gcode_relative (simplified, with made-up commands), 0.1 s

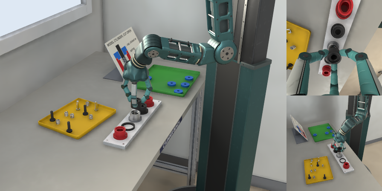R 275 -140 914, 0 0 -100, -26 97 0, 34, tips 0 -26 152, 22 12 152, -22 13 152. Base. Camera 1043 892 1576, -55 -71 -45, -79 61 1

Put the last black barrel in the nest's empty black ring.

G91 G1 X12.7 Y6.9 Z-3.2 A0.0 B0.2 C3.4 S19.3
